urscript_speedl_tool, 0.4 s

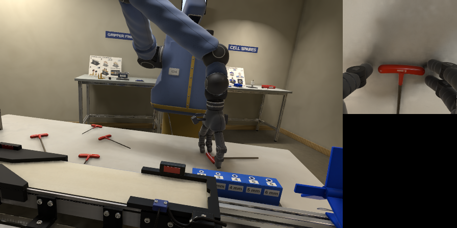R 177 325 710, 7 100 3, -21 -1 98, 91, tips 0 -58 177, 15 56 178, -15 56 178. Base. Camera 1087, 2 25 97, 100 -8 0

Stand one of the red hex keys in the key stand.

speedl(in_tool([0.001, -0.001, -0.001, 0.00, 0.00, 0.00]), a=5)
rq_move(142)
set_thumb([0.000, 0.014, 0.000])
set_index([0.000, -0.010, -0.001])
set_middle([0.000, -0.016, 0.000])
set_base([0.000, 0.000, 0.000])
